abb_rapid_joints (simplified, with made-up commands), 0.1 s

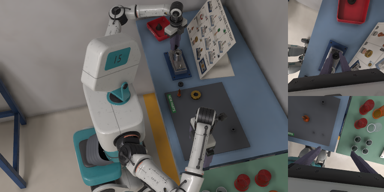R joints 137 66 -98 116 124 -112 56, 320 -300 173, 0 0 -100, 0 -100 0, 128. L joints 121 57 -109 87 -74 99 143, 481 372 83, 0 0 -100, 90 43 0, 27. Torso joints 206. Base. Camera -43 -844 1425, 15 57 -81, 95 -32 -4
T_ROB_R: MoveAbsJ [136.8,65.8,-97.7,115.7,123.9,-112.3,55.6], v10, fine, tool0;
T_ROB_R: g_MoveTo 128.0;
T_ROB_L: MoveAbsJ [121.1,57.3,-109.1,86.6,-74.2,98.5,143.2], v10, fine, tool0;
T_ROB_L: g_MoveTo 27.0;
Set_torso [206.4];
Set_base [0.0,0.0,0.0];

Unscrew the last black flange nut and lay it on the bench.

T_ROB_R: MoveAbsJ [136.8,65.8,-97.7,115.7,123.9,-112.3,55.5], v10, fine, tool0;
T_ROB_L: MoveAbsJ [122.8,54.7,-106.3,84.2,-72.7,102.7,131.9], v200, fine, tool0;
T_ROB_L: g_MoveTo 0.5;
Set_base [-0.1,0.0,0.0];
